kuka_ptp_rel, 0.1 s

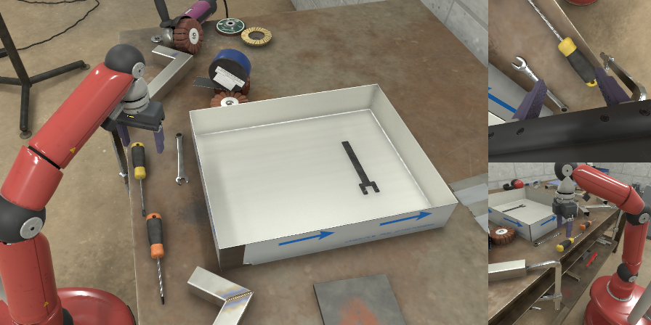R joints -47 6 -6 64 1 110 -21, 350 266 929, -1 0 -100, -89 45 1, 74. Torso joints 195. Camera 416 -489 1669, 15 65 -74, 98 -22 0

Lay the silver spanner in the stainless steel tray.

PTP_REL {A1 0.70, A2 1.10, A3 0.13, A4 -1.20, A5 0.08, A6 -0.16, A7 -4.19}
